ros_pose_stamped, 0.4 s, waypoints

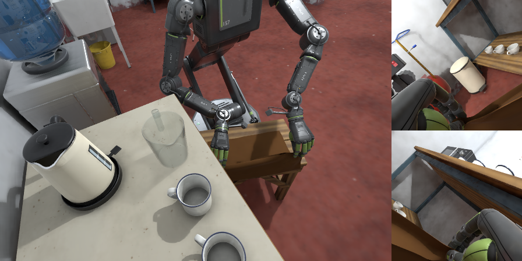R 501 -310 609, 52 -43 -74, 66 -34 67, 0, tips 17 42 123, 21 55 126, 5 55 125, -12 48 121, -27 50 110. L 607 -13 613, 33 -11 -94, -89 31 -35, 0, tips 13 -43 122, 22 -54 126, 4 -55 125, -12 -48 122, -28 -50 109. Camera 898 -523 1375, -62 20 -76, 43 90 -12
right_pose: {position: {x: 0.5008, y: -0.3095, z: 0.6086}, orientation: {x: 0.808, y: 0.465, z: 0.127, w: 0.339}}
right_gripper: {position: 0.0000}
right_thumb: {thumb_x: 0.0175, thumb_y: 0.0415, thumb_z: 0.1233}
right_index: {index_x: 0.0206, index_y: 0.0554, index_z: 0.1260}
right_middle: {middle_x: 0.0054, middle_y: 0.0550, middle_z: 0.1252}
right_ring: {ring_x: -0.0123, ring_y: 0.0480, ring_z: 0.1215}
right_little: {little_x: -0.0274, little_y: 0.0504, little_z: 0.1095}
left_pose: {position: {x: 0.6075, y: -0.0133, z: 0.6126}, orientation: {x: -0.571, y: 0.802, z: -0.143, w: 0.103}}
left_gripper: {position: 0.0000}
left_thumb: {thumb_x: 0.0134, thumb_y: -0.0427, thumb_z: 0.1222}
left_index: {index_x: 0.0222, index_y: -0.0542, index_z: 0.1257}
left_middle: {middle_x: 0.0037, middle_y: -0.0551, middle_z: 0.1249}
left_ring: {ring_x: -0.0123, ring_y: -0.0480, ring_z: 0.1216}
left_little: {little_x: -0.0279, little_y: -0.0497, little_z: 0.1093}

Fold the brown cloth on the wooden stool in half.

right_pose: {position: {x: 0.4867, y: -0.3048, z: 0.6100}, orientation: {x: 0.819, y: 0.470, z: 0.119, w: 0.306}}
right_thumb: {thumb_x: 0.0205, thumb_y: 0.0756, thumb_z: 0.1035}
right_index: {index_x: 0.0194, index_y: 0.0328, index_z: 0.1153}
right_middle: {middle_x: 0.0048, middle_y: 0.0439, middle_z: 0.1200}
right_little: {little_x: -0.0273, little_y: 0.0504, little_z: 0.1095}
left_pose: {position: {x: 0.5930, y: -0.0069, z: 0.6142}, orientation: {x: -0.572, y: 0.805, z: -0.125, w: 0.092}}
left_thumb: {thumb_x: 0.0198, thumb_y: -0.0748, thumb_z: 0.1041}
left_index: {index_x: 0.0190, index_y: -0.0318, index_z: 0.1147}
left_middle: {middle_x: 0.0046, middle_y: -0.0442, middle_z: 0.1197}
left_ring: {ring_x: -0.0123, ring_y: -0.0479, ring_z: 0.1216}
left_little: {little_x: -0.0278, little_y: -0.0501, little_z: 0.1093}
